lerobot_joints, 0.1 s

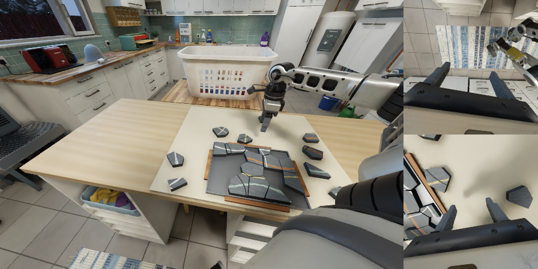R joints 106 82 -109 87 -87 87 -39, 399 -507 70, -1 1 -100, 69 -72 -1, 68. L joints 126 91 -116 133 -84 97 -8, 289 341 115, 1 -1 -100, -77 -64 0, 92. Torso joints 429. Base. Head -29 40. Camera 114 -42 411, 67 -37 -64, -49 -87 0
{"right_j1.pos": 106.2, "right_j2.pos": 81.6, "right_j3.pos": -109.2, "right_j4.pos": 86.9, "right_j5.pos": -86.8, "right_j6.pos": 87.3, "right_j7.pos": -38.9, "right_grip.pos": 62, "left_j1.pos": 126.1, "left_j2.pos": 91.4, "left_j3.pos": -116.0, "left_j4.pos": 133.1, "left_j5.pos": -83.6, "left_j6.pos": 97.3, "left_j7.pos": -7.8, "left_grip.pos": 83, "t1.pos": 428.5, "forward.pos": 0.0, "left.pos": 0.0, "turn_left.pos": 0.0, "pan.pos": -29.3, "tilt.pos": 40.0}

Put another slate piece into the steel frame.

{"right_j1.pos": 103.0, "right_j2.pos": 74.5, "right_j3.pos": -108.8, "right_j4.pos": 69.5, "right_j5.pos": -84.4, "right_j6.pos": 85.5, "right_j7.pos": -73.5, "right_grip.pos": 62, "left_j1.pos": 126.2, "left_j2.pos": 91.4, "left_j3.pos": -116.1, "left_j4.pos": 133.1, "left_j5.pos": -83.6, "left_j6.pos": 97.3, "left_j7.pos": -7.8, "left_grip.pos": 83, "t1.pos": 428.6, "forward.pos": 0.0, "left.pos": 0.0, "turn_left.pos": 0.0, "pan.pos": -29.3, "tilt.pos": 40.0}
